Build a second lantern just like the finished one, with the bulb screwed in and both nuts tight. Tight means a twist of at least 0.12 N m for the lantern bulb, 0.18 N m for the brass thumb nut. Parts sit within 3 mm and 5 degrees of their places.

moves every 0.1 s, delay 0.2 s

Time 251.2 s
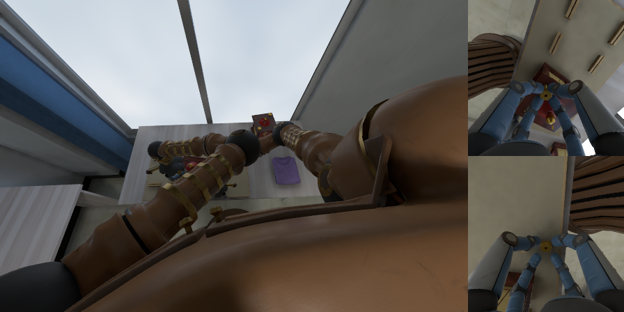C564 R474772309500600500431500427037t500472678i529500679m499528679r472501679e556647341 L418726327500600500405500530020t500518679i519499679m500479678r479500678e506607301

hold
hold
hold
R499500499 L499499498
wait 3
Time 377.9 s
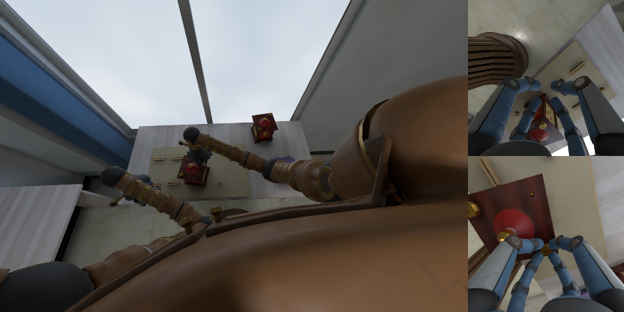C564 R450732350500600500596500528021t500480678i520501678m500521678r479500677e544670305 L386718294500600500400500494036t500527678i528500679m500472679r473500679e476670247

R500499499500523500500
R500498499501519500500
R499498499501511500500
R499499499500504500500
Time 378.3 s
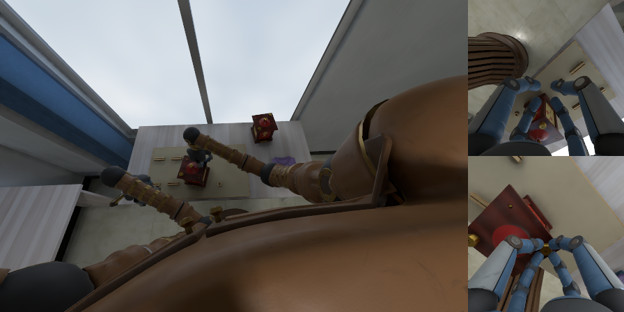C564 R450732350500600500599500490022t500480678i520501678m500521678r479500677e543671302 L386718294500600500400500494036t500527678i528500679m500472679r473500679e476670247

hold
hold
hold
Rt500503498i495500497m500494497r505500497
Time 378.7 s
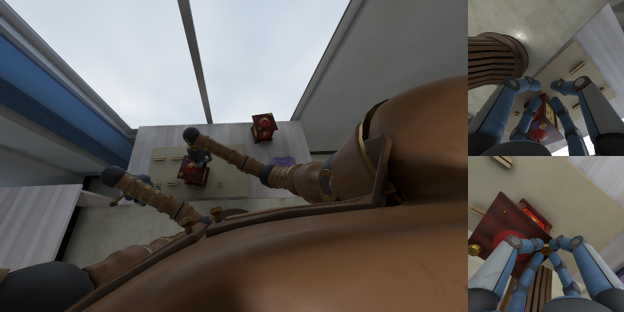C564 R450732350500600500598500483022t500480678i520501678m500521678r479500677e542671302 L386718295500600500400500494036t500527678i528500679m500472679r473500679e476670247

Rt500501500i499500500m500499500r501500500
Rt500499500i501500500m500501500r499500500
Rt500498500i501500500m500501500r498500500
R500499499t500497499i502500499m500502499
Rt500497500i503500500r497500500
Rt500497500i503500500m500503499
Rr499500500
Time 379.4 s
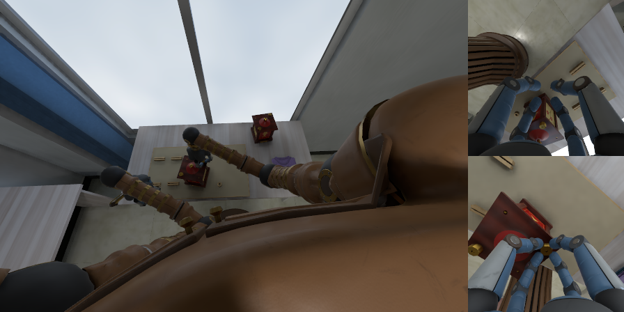C564 R450732350500600500599500483026t500478678i522501678m500524679r477501678e542671302 L386718295500600500400500494036t500527678i528500679m500472679r473500679e476670247

R501499499500497500500m500501500
R501497499500490500500t500498501i502499501m500501501r499499501
R501497499500482500500t500498501m500501501r498499501
R501498499500474500500t500498501i502499501m500501501e505496511
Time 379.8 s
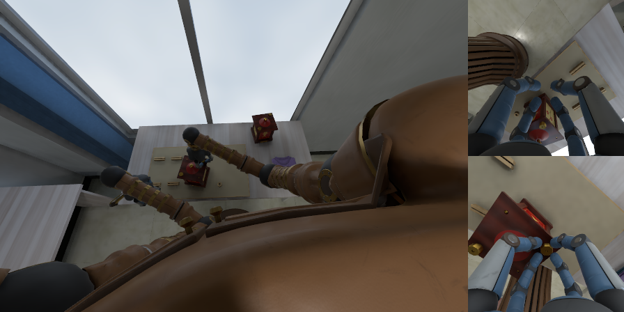C564 R450732350500600500599500485032t500475678i525501678m500526678r475501678e542671303 L386718295500600500400500494036t500527678i528500679m500472679r473500679e476670247

R501499500500467500500i502500500
R501499500500463500500r499500500
R501500499500460500500t500499500i501500500e507493517
R501500499500458500500r499500500
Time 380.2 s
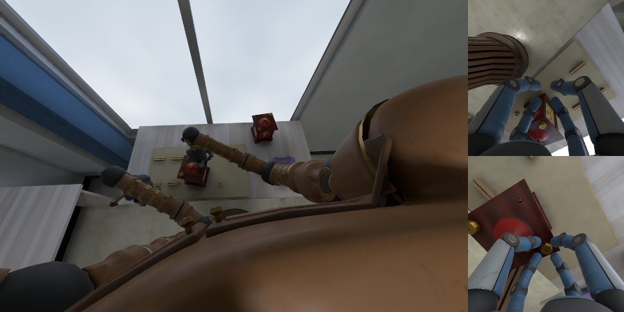C564 R450731350500600500597500523035t500473679i527500679m500527679r473500679e544670306 L386718295501600500400501494036t500527678i528500679m500472679r473500679e476670247

R501500499500456500500e508490523
R501499499499454500500
R501498500499453500500e508485527
R500499500499452500500
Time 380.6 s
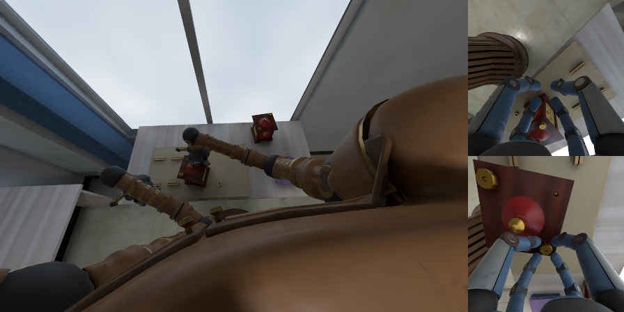C564 R450731350500600501556499583036t500472679i528500679m500527679r472500679e549666316 L386718295501600500400501494036t500527678i528500679m500472679r473500679e476670247

R500499500500451500500e506481530
R501499499500451500500
R501498499499451500500e505478530
R500498499499451500500
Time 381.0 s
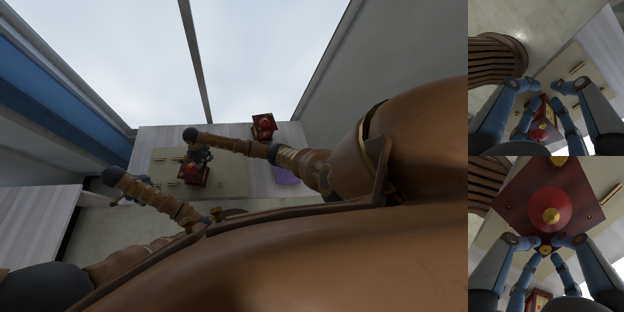C564 R450731350500600501485499599036t500472679i528500679m500527679r472500679e552658328 L386718294500600500400500494036t500527678i528500679m500472679r473500679e476670246

R500498500499451500500e501476529
R500499499499452500500
R501499500499453500500e498476525
R501499499499455500500
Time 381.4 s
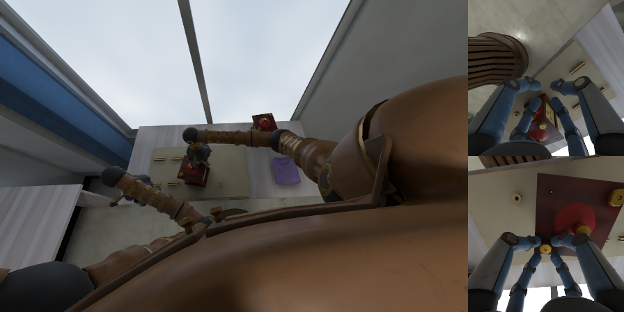C564 R450731350500600501427499569036t500472679i528500679m500527679r472500679e553651338 L386718294500600500400500494036t500527678i528500679m500472679r473500679e476670246

R500498499500457500500
R500498499500459500500e494477520
R500499499499461500500
R500499499499464500500
